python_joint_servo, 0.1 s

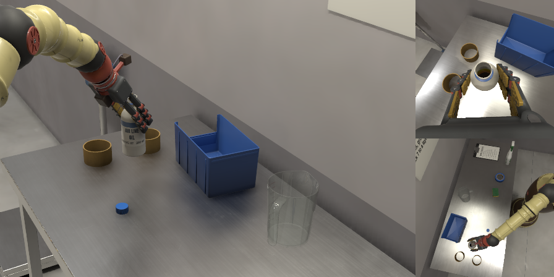R joints -50 58 -1 60 -27 32 -136, 688 677 168, 52 25 -82, 42 -91 0, 62. Torso joints 266. Camera 81 -655 845, 48 75 -45, 85 -53 2
arm.servo_j([-0.870, 1.010, -0.018, 1.053, -0.467, 0.565, -2.376])
arm.gripper.move(0.062)
torso.move(0.266)

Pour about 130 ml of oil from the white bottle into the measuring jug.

arm.servo_j([-0.869, 1.008, -0.018, 1.055, -0.466, 0.565, -2.377])
arm.gripper.move(0.050)
